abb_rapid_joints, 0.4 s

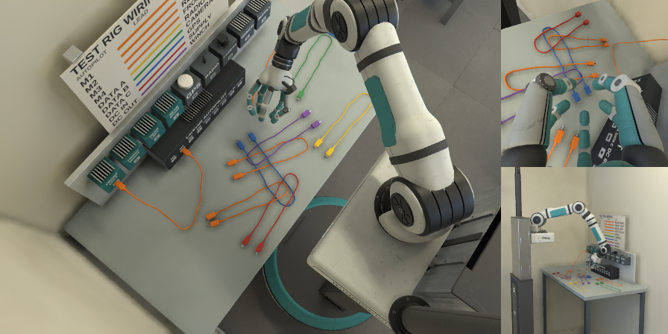R joints 30 67 85 -146 -71 128, 500 -97 985, -20 73 -65, 97 6 -23, 53, tips 0 -34 147, 32 -10 147, 20 28 147, -20 28 147, -32 -10 146. Torso joints 918. Base. Camera 237 344 2126, 16 -24 -96, -79 -61 2
MoveAbsJ [29.9,66.8,85.2,-145.6,-71.1,128.3], vmax, fine, tool0;
g_MoveTo 52.5;
Set_thumb [0.0,-34.5,147.0];
Set_index [32.0,-10.3,146.9];
Set_middle [20.0,27.7,146.6];
Set_ring [-20.1,27.7,146.7];
Set_little [-32.3,-10.2,146.4];
Set_torso [918.1];
Set_base [0.0,0.0,0.0];

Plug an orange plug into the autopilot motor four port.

MoveAbsJ [29.9,66.9,85.1,-145.6,-71.1,128.3], vmax, fine, tool0;
g_MoveTo 52.4;
Set_index [31.8,-10.4,146.9];
Set_middle [19.9,27.7,146.6];
Set_ring [-20.2,27.7,146.6];
Set_little [-32.4,-10.3,146.4];
Set_base [33.6,-56.7,0.0];
